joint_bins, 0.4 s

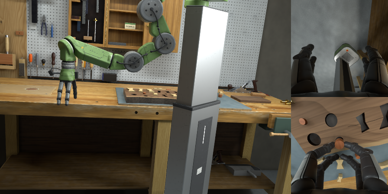R joints 55 -25 83 38 39 -117 -51, 307 -527 958, 0 -1 -100, 82 57 0, 19, tips 18 -17 147, 18 18 147, -18 9 144, -18 -9 144. L joints 51 -29 72 63 51 -136 131, 311 479 983, -1 0 -100, 65 -76 0, 126, tips 18 74 147, 18 -74 147, -18 -74 147, -18 74 147. Torso joints 842. Base. Camera -830 1227 1315, 64 -74 -22, -74 -67 8

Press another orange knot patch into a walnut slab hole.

128 132 120 127 124 136 124 9 128 128 128 128 128 128 128 128 128 128 128 128 128 128 128 128 128 128 128 255 128 128 128 128 128 128 128 128 128 128 128 128 128 128 128 128
